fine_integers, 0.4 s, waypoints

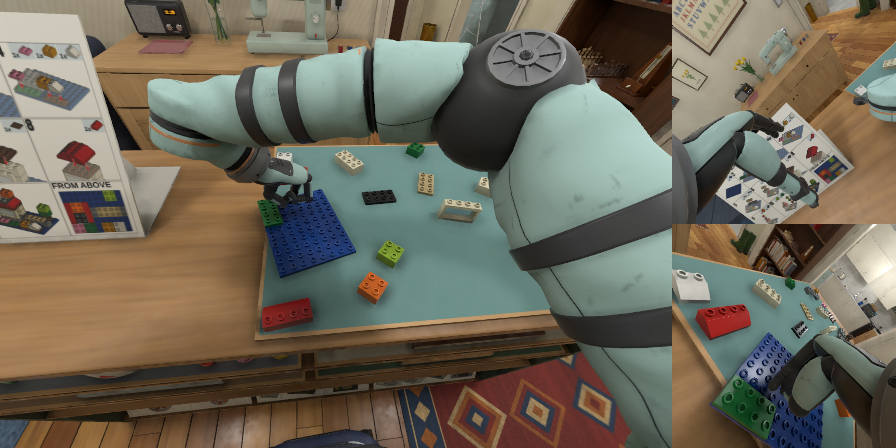R 555 6 33, 0 0 -100, 20 -98 0, 0, tips 13 38 72, 18 23 96, 5 37 62. L 504 278 332, 0 0 -100, -100 0 0, 81, tips 13 10 103, 18 -89 104, 3 -90 105. Base. Head -9 32. Camera 250 -12 348, 63 -13 -77, -14 -99 5
55471,649,3342,-31247,-3140,-11,0,1263,3841,7246,1777,2335,9600,483,3661,6248,50355,27795,33202,22204,-22185,-3,8060,1270,1031,10332,1783,-8903,10426,347,-8952,10525,0,0,0,-1490,5511

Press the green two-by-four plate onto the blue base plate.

55517,660,5714,-31247,-3129,-22,0,1579,3737,6910,1550,3453,10225,498,3636,6312,50340,27783,33206,22209,-22189,-10,8060,1270,1031,10332,1783,-8903,10426,347,-8952,10525,-3,14,4,-1487,5507
